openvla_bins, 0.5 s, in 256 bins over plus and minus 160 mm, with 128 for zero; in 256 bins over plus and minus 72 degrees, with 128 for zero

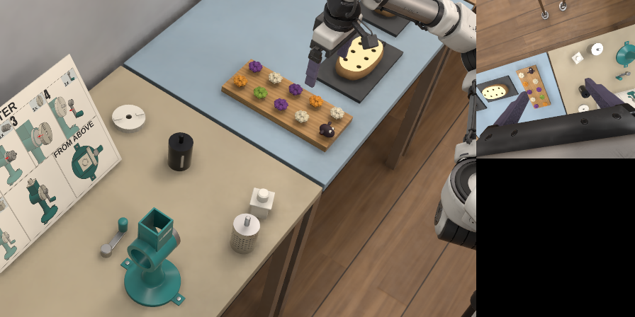R 185 -193 1650, -11 63 77, -62 57 -55, 110. Base. Camera 1532, 11 -63 -77

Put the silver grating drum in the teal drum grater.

128 128 128 128 128 128 255 154 192 134
